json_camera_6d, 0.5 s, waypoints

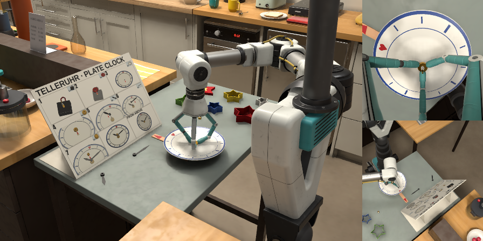R 46 99 1284, 1 87 49, 81 28 -51, 17, tips 0 -15 166, 12 8 167, -13 8 167. Camera 728, -1 -87 -49
{"arm": {"position": [0.046, 0.099, 1.284], "rotation": [0.580, -0.403, 0.708, 0.814, 0.279, -0.509], "gripper": 0.017, "thumb": [0.000, -0.015, 0.166], "index": [0.012, 0.008, 0.167], "middle": [-0.013, 0.008, 0.167]}}

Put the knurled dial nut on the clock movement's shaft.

{"arm": {"position": [0.046, 0.099, 1.284], "rotation": [0.932, 0.172, -0.320, -0.363, 0.461, -0.810], "gripper": 0.002, "thumb": [0.000, -0.011, 0.164], "index": [0.006, 0.005, 0.164], "middle": [-0.005, 0.003, 0.163]}}
